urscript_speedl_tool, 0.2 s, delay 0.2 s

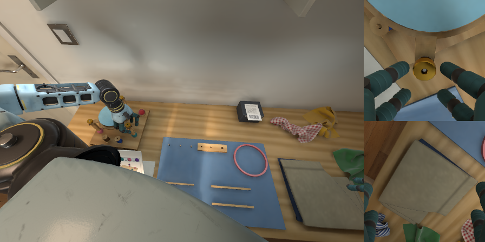R 542 437 6, 0 100 0, -52 0 85, 112, tips 19 -66 131, 19 66 131, -19 66 131, -19 -66 131. L -251 574 339, 7 100 -5, 55 0 83, 33, tips 18 25 131, 19 -25 131, -19 -24 131, -19 24 131. Base. Head 29 57. Camera 719, 0 84 54, 100 0 0

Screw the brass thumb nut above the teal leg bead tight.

speedl(in_tool([0.000, 0.000, 0.000, 0.00, 0.00, 0.00]), a=5) # right
rq_move(0) # right
set_thumb([0.000, 0.000, 0.000]) # right
set_index([0.000, 0.000, 0.000]) # right
set_middle([0.000, 0.000, 0.000]) # right
set_ring([0.000, 0.000, 0.000]) # right
speedl(in_tool([0.029, -0.002, 0.006, 0.01, 0.15, 0.00]), a=5) # left
rq_move(197) # left
set_thumb([0.000, -0.019, 0.000]) # left
set_index([0.000, 0.026, -0.005]) # left
set_middle([0.000, 0.032, -0.001]) # left
set_ring([0.000, -0.026, -0.004]) # left
set_base([0.000, 0.000, 0.00])
set_head([0.00, 0.00])
